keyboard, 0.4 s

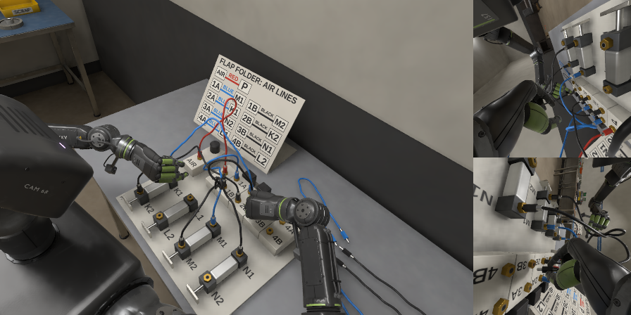R 96 727 518, -3 71 71, -100 0 -3, 1, tips 12 35 123, 17 56 125, 6 45 62, -10 42 56, -22 42 51. L -119 638 573, 87 34 35, -37 -1 93, 11, tips 15 -28 124, 15 -66 125, 6 -43 74, -10 -40 66, -21 -39 60. Base. Camera 826, 4 71 70, 100 -6 0

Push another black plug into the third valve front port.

R> a2 f7 s3 k2 j10 x1
